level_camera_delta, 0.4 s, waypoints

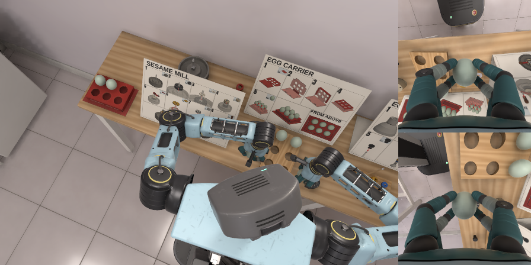R 403 1094 209, 0 100 0, 45 0 89, 24, tips 19 -21 131, 19 20 131, -19 22 131, -19 -24 131. L 209 1095 296, -1 100 0, -89 -1 45, 25, tips 19 21 130, 19 -20 131, -19 -22 131, -19 22 131. Base. Camera 1235, 0 95 33, 100 0 0

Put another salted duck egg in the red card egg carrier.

R499500500500500500485t499506498i501492498m501489497r501510497 L499500500500500500485t500495498i500510497m500509498r500491497 B507583500
